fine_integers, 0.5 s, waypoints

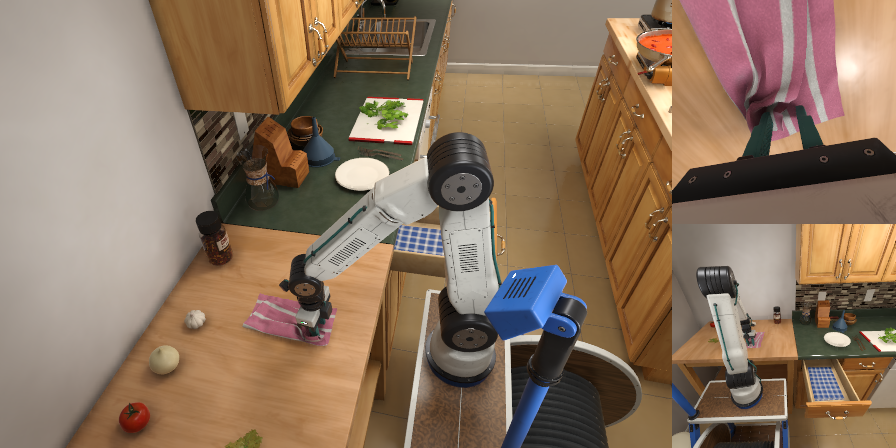R 609 14 932, 0 -7 -100, -10 -99 7, 32. Camera 305 666 1924, 24 -71 -66, -96 -26 -8
60924,1419,93181,30701,-1594,-3,3245

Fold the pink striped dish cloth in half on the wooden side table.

61165,3636,92895,30425,-1580,-92,373
